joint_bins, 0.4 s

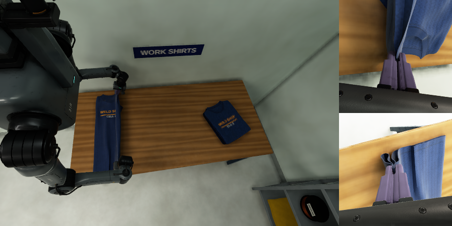R joints -16 11 -3 82 -78 -78 -10, 149 -233 97, -38 0 -93, -93 1 38, 4. L joints -20 6 26 82 -54 -85 117, 148 388 96, -39 0 -92, -92 0 39, 5. Torso joints 741. Base. Camera 383 -415 1271, 14 43 -89, 99 -15 8

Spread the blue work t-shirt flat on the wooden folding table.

153 115 140 85 145 113 95 0 155 140 110 86 143 125 127 0 127 128 128 128
